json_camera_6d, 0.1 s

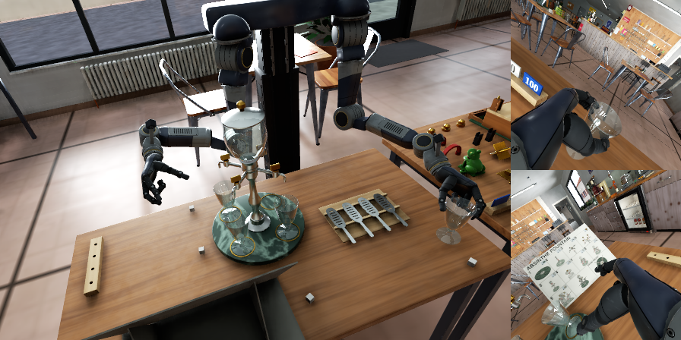R -246 52 906, 81 54 -22, -54 55 -64, 96, tips 15 -11 124, 24 104 125, 6 104 125, -10 40 66, -22 39 59. L 561 111 850, -39 83 -39, -88 -21 42, 57, tips 14 -12 125, 23 -85 126, 6 -82 125, -9 -40 59, -21 -39 53. Base. Camera 765, -10 -79 -61
{"right": {"position": [-0.246, 0.052, 0.906], "rotation": [0.221, -0.635, -0.740, -0.539, 0.553, -0.635], "gripper": 0.096, "thumb": [0.015, -0.011, 0.124], "index": [0.024, 0.104, 0.125], "middle": [0.006, 0.104, 0.125], "ring": [-0.010, 0.040, 0.066], "little": [-0.022, 0.039, 0.059]}, "left": {"position": [0.561, 0.111, 0.850], "rotation": [-0.269, -0.511, -0.816, -0.882, -0.210, 0.422], "gripper": 0.057, "thumb": [0.014, -0.012, 0.125], "index": [0.023, -0.085, 0.126], "middle": [0.006, -0.082, 0.125], "ring": [-0.009, -0.040, 0.059], "little": [-0.021, -0.039, 0.053]}, "base": [0.000, 0.000, 0.000]}

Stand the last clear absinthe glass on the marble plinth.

{"right": {"position": [-0.246, 0.052, 0.906], "rotation": [0.220, -0.635, -0.740, -0.539, 0.553, -0.635], "gripper": 0.096, "thumb": [0.015, -0.011, 0.123], "index": [0.024, 0.104, 0.125], "middle": [0.006, 0.104, 0.125], "ring": [-0.010, 0.040, 0.066], "little": [-0.022, 0.039, 0.059]}, "left": {"position": [0.557, 0.098, 0.840], "rotation": [-0.268, -0.513, -0.816, -0.882, -0.209, 0.422], "gripper": 0.042, "thumb": [0.016, -0.024, 0.124], "index": [0.023, -0.078, 0.126], "middle": [0.006, -0.076, 0.125], "ring": [-0.010, -0.041, 0.057], "little": [-0.020, -0.040, 0.052]}, "base": [0.000, 0.000, 0.000]}
